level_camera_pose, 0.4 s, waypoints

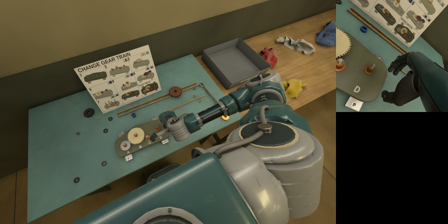R -14 665 251, 0 100 1, -41 0 91, 45, tips 15 17 124, 24 76 125, 7 77 125, -10 41 66, -21 39 60. Base. Camera 1615, 0 90 44, 100 0 0
R496666313500600501459500591045t500500500i500500500m500500500r500500500l500500500 B500500500

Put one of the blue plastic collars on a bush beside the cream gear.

R522671318500600500454500589037t500503500i500498500m500498500
